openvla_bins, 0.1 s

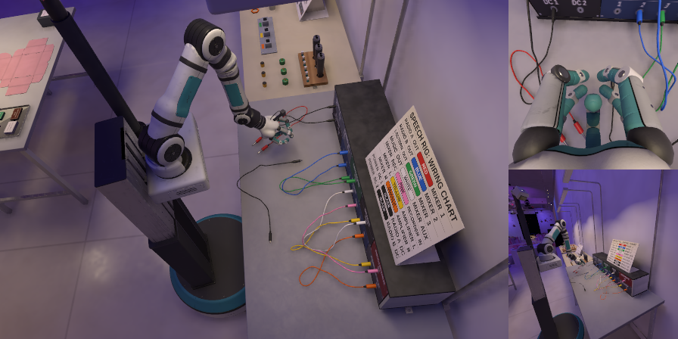R 143 -150 1552, 76 29 59, -46 87 17, 27, tips 0 -24 147, 23 -8 147, 11 15 146, 12 -17 93, -18 -5 147. Base. Camera 2225, -13 -53 -84

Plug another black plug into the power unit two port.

118 143 127 128 128 127 42 128 128 128 128 128 128 128 128 128 128 128 128 128 128 128 128 128 128
